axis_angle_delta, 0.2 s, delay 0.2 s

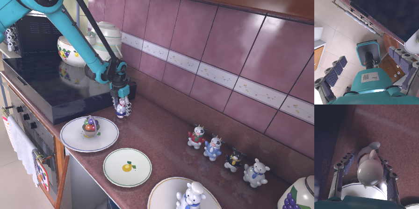R 571 -561 46, 21 -17 -96, -63 -78 0, 66. L 503 -56 290, 0 0 -100, 0 -100 0, 116. Camera -249 -570 560, 86 -17 -48, -9 -98 20

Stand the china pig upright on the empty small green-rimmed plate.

right position: 0.0 0.0 2.6; gripper: 5.6
left position: 0.0 0.0 0.0; rotation: -0.69 -0.72 -0.01 0.1
